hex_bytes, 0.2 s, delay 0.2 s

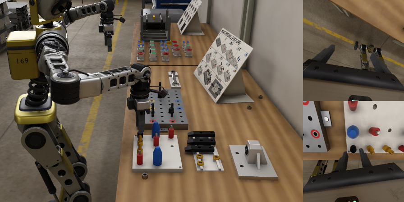R -32 622 1162, 0 100 0, 24 0 -97, 36. L -222 508 1837, 0 100 0, 24 0 -97, 110. Base. Camera 690, 1 41 91, 100 -2 0

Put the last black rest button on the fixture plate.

800801823800800800AD4800800800800800800000800800800
